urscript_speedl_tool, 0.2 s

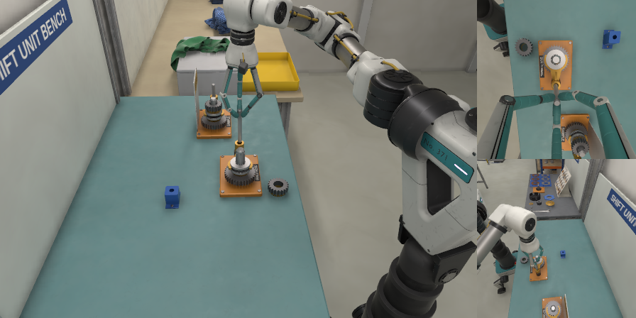R 6 528 886, -2 100 1, -88 -2 47, 7, tips 0 -9 198, 9 5 199, -8 5 199. Base. Camera 723, 0 62 79, 100 0 0

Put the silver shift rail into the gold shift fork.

speedl(in_tool([-0.001, 0.003, 0.034, -0.02, 0.01, 0.00]), a=5)
rq_move(255)
set_thumb([0.000, 0.000, 0.000])
set_index([-0.004, 0.007, -0.004])
set_middle([-0.003, -0.006, 0.000])
set_base([0.000, 0.000, 0.00])
